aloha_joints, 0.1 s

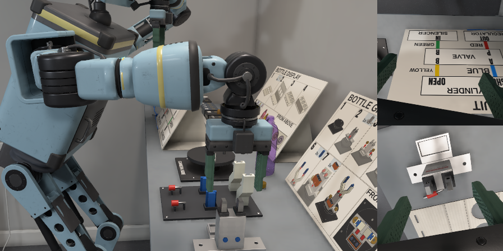R joints 122 65 -92 71 91 -95 84, 531 -545 139, 0 0 -100, 98 19 0, 82. L joints 148 32 -73 122 133 -101 99, 280 106 345, 0 0 -100, 0 100 0, 110. Torso joints 422. Base. Camera 486 -1154 425, -7 96 -28, 100 8 3
[2.580, 0.557, -1.274, 2.132, 2.316, -1.766, 1.730, 1.00, 2.124, 1.142, -1.614, 1.231, 1.596, -1.649, 1.468, 0.75, 0.422, 0.000, 0.000, 0.000]

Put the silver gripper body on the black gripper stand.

[2.578, 0.557, -1.275, 2.133, 2.314, -1.764, 1.729, 1.00, 2.116, 1.151, -1.666, 1.250, 1.613, -1.593, 1.476, 0.75, 0.422, 0.000, 0.000, 0.000]
